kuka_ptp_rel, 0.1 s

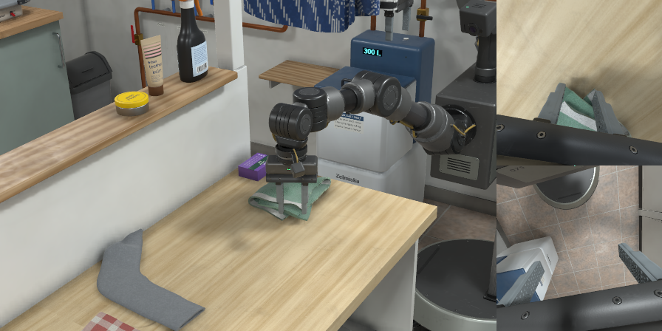R joints 159 -6 -121 67 66 107 -57, 313 51 207, 0 0 -100, 0 100 0, 110. L joints 165 49 108 40 -11 89 28, 184 874 34, -2 3 -100, 89 46 -1, 41. Torso joints 369. Camera -604 2133 879, 52 -73 -44, -82 -57 -4

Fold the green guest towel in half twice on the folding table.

R: PTP_REL {A1 0.03, A2 0.04, A3 -0.02, A4 0.05, A5 0.04, A6 -0.02, A7 0.02}
L: PTP_REL {A1 0.08, A2 -0.05, A3 0.25, A4 1.10, A5 -0.18, A6 -1.08, A7 0.01}
L: GRIP(49.7)
